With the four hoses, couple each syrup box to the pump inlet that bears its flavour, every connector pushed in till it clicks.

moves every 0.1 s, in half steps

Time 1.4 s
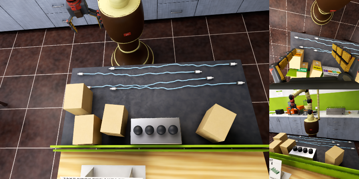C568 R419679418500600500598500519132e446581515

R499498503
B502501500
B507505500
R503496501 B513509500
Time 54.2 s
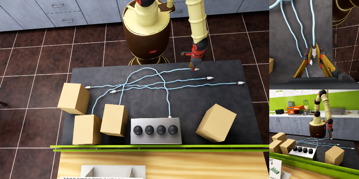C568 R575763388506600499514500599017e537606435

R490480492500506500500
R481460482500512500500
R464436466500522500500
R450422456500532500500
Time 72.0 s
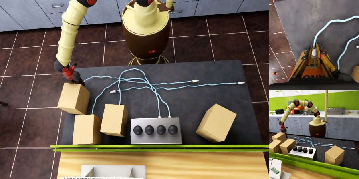C568 R375771372500600496599499487017e434632425

R498492475
hold
hold
R499494498
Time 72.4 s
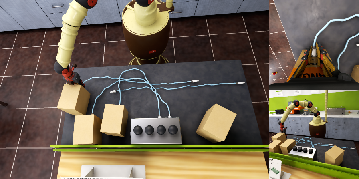C568 R374771369500600496599499487017e434632424

R499496506
R499496513
R499496517
hold
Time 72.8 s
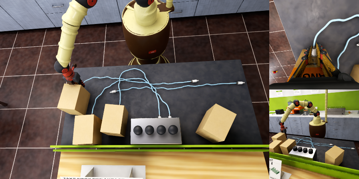C568 R374771369500600494599499488017e434631425

hold
hold
hold
R501494509
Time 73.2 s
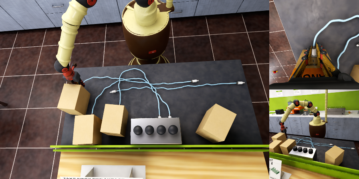C568 R374771370500600494599499488017e434631425

R501492504
R499492498
R498492494
R497492488
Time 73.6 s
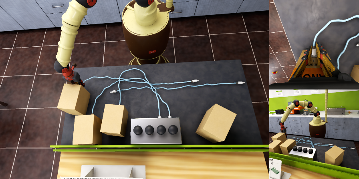C568 R374771370500600495599499487017e434632425

R496492486
R495492484
R495492489
R497492499
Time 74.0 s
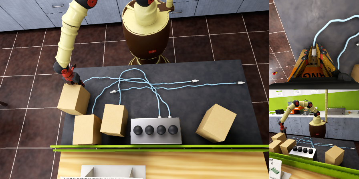C568 R374771369501600496599499487017e434633424

R500492507
R500492512
R501490516
R502490518
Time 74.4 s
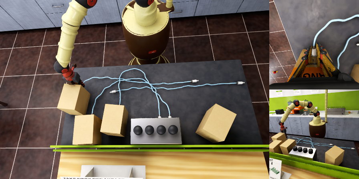C568 R374771369500600494599499488017e434631425

hold
hold
hold
hold
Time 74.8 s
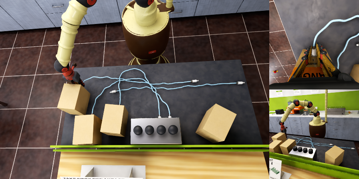C568 R374770370500600493599499487017e434630426

R502494511503500501519
hold
hold
hold
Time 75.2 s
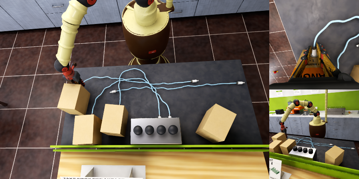C568 R374770371499600494599500487023e434630426

hold
R502500499500500500500
R502494499
R503474508
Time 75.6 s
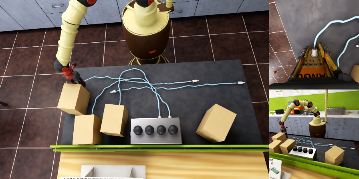C568 R374770371500600494599500487036e434630426

R510450515
R536432522500492500500
R567428523500484500500
R604442513500476500500
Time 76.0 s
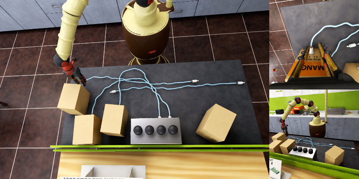C568 R381758374499600494600500493036e441620430

R631460503502470499500
R644474497502464499500
R641478496501464497500
R640484499501464497500
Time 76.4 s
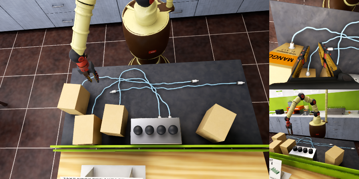C568 R408752374500600494599501516036e458609433

R641488503501464497500
R643488507501464497500
R645486506501464497500
R646488505501464497500
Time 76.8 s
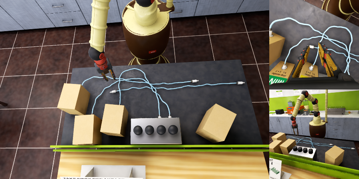C568 R437750374502600495592501540036e473602436

R647492502501464497500
R647494502501464497500
R646496500499464498500
R649496501499464498500
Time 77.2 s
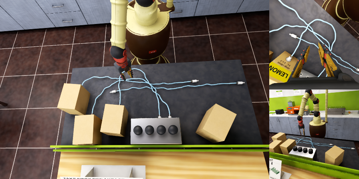C568 R467749374502600496579501562036e487598438

R650498500499464496500
R649502501499464496500
R644504501501464497500
R643504500501464497500
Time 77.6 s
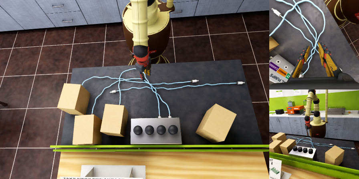C568 R497750374503600496560501580036e499597439

R645502498499464496500
R645504498499464496500
R646508500501464497500
R648512499501464497500
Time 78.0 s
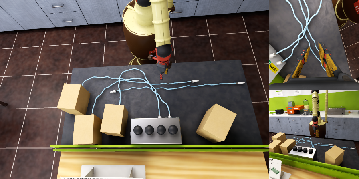C568 R527751373504600498538501592036e511598436

R648516499499464496500
R646514497499464496500
R644512497501464494500
R630518498502466496500
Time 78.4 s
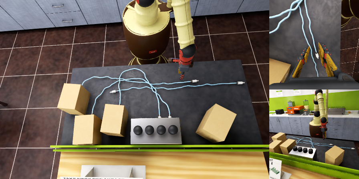C568 R557755372504600499514500599036e526603432

R610526500501472497500
R578528499499480496500
R549524499499488496500
R522514500499494496500
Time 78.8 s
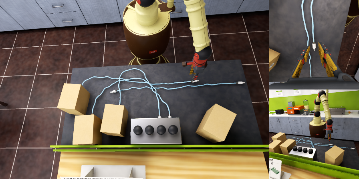C568 R575761372505600500499500600036e536609428

hold
R500496500
hold
hold
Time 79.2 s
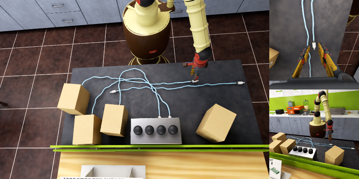C568 R576761372506600500498500600036e537610427

hold
hold
R496496501
hold
hold
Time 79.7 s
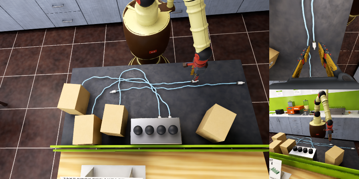C568 R576761372506600500498500600036e536610427

hold
R498522501
R498548501500498500500
R498572504
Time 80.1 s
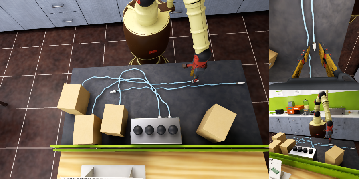C568 R576766372506600501497500600036e538613425

R499574503
R496566505
R496546505
R496524505
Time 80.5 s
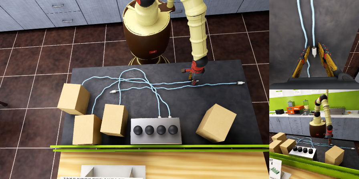C568 R576780372506600501497499600036e542622419

hold
hold
R498500501500500500464
hold
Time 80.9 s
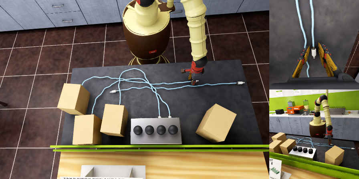C568 R576781372506600501497499600036e542622418

hold
hold
hold
hold
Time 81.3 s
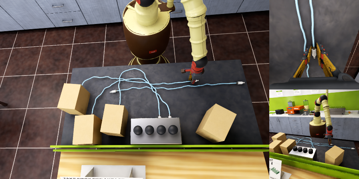C568 R576781372505600501497499600018e542623418

hold
hold
R497496499
R492478498497500499500
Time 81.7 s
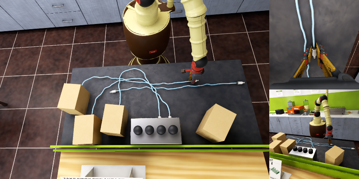C568 R576781372506600501497499600017e542622418

R486456497497504499500
R477428494499508498500
R468418492500512500500
R469430489501512502500
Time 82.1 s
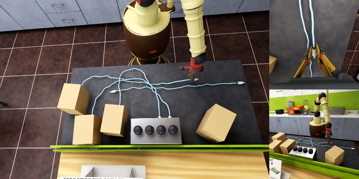C568 R572769371507600499502501600017e536614423

R477452491501510502500
R487476494
R494490499
hold
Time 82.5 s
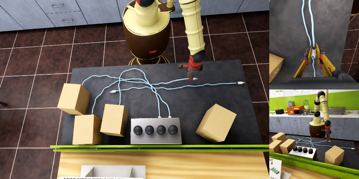C568 R569763369506600499506500600017e534610425

hold
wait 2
R497496502
hold
hold
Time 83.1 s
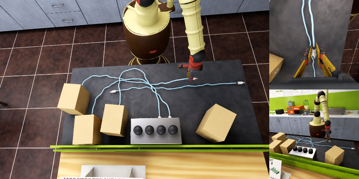C568 R569763369506600499506500600017e534610426

R486478497500506500500
R473458491500514500500
R454436480500524500500
R438426471500534500500
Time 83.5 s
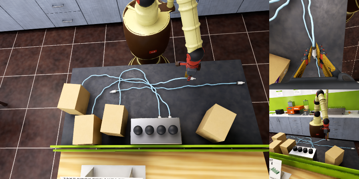C568 R563754366506600498519501598017e529606428

R424412461500542500500
R414408456501548502500
R408418450501554502500
R407438449501556502500
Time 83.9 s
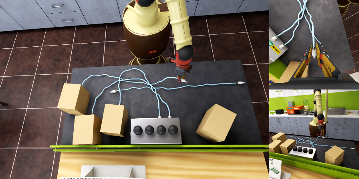C568 R545738357506600497552500586017e518598434

R406462447501558502500
R401486448501558502500
R398516450501558502500
R398542450499558503500
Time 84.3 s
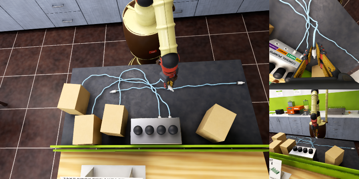C568 R525737346505600496582499558017e511599429

R404570455499554503500
R413588459498550501500
R418596463498548501500
R422596465498548501500
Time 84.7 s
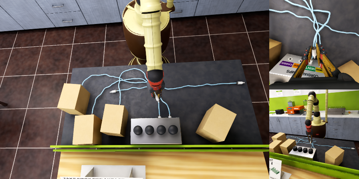C568 R507755337503600495597499525017e504609416

R433588463499544503500
R445578460498538504500
R463552450497528502500
R478528445498518501500
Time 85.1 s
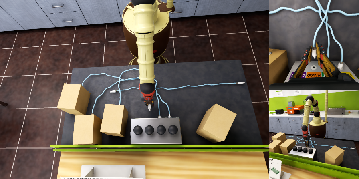C568 R497769328501600495600499500017e499621404

R491508446498508501500
R499506458498504501500
R501502476
hold
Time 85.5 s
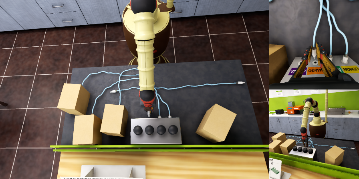C568 R496771320500600495600500497017e499627398

hold
hold
hold
hold
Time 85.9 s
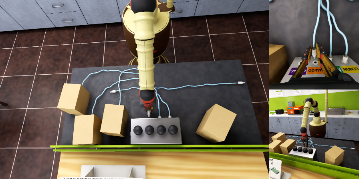C568 R496771320500600494600500497017e499627398

R503498501
R504498502
hold
hold
hold
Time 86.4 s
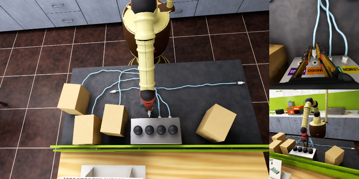C568 R497771320500600494600500497017e499627398

hold
hold
R500496486
R500496471
R500498464
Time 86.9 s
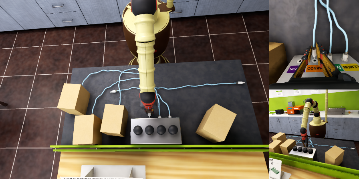C568 R497771316500600495600500497017e499628397

R500498467
R499496472
R499496477
R500496478
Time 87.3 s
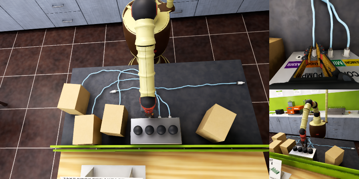C568 R497771311500600495600500497017e499632393

R500496478
R498496475
R499494472
R497494473
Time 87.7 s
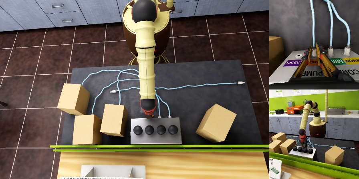C568 R497771309500600497600500497018e499635391

R497494481
R498494489
R499492498
R498492504
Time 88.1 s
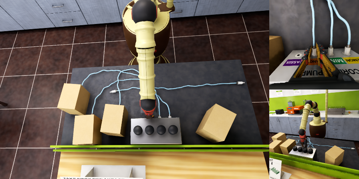C568 R497771309500600496600500497017e499634391

R498494508
hold
hold
R498494508500500500519
hold
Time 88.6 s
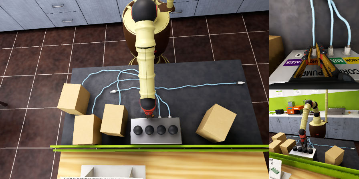C568 R497771309500600494600499498017e499633393

hold
hold
hold
hold
hold
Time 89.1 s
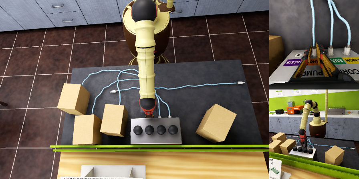C568 R497771309500600494600499498020e499632393

hold
hold
hold
R501494502
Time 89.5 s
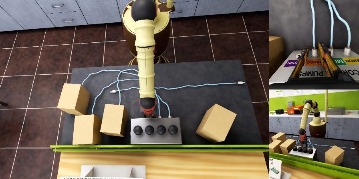C568 R497771309500600495600500497036e499633393

R501474509
R504452517
R523432528498494501500
R551426538500486500500
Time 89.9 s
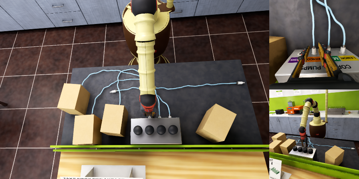C568 R498763312500600494600500499036e500626397

R589438545500474500500
R616460549502466499500
R629474547503462501500
R630476542503462501500
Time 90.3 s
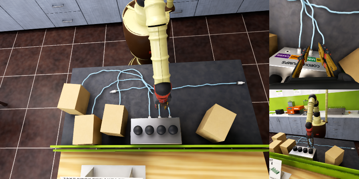C568 R520754321501600494598500520036e510617406

R632476541502462499500
R632480541501462497500
R634484544501460497500
R635488546502460499500
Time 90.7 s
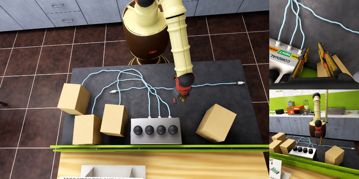C568 R547750329502600495589500546036e522614411

R633492547500460500500
R630498549499462498500
R627500551501462497500
R628498550501460497500
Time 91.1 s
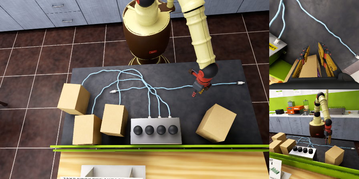C568 R575750339503600495573501569036e535614416

R632498548501460497500
R634500544502460499500
R633502542502462499500
R629506540501462497500
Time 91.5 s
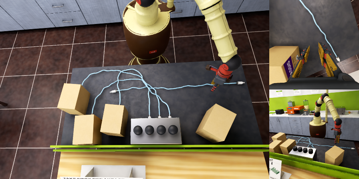C568 R603750348504600497550501586036e549619418

R627508544501462497500
R628506543501460497500
R631510543501462497500
R628516543501462497500
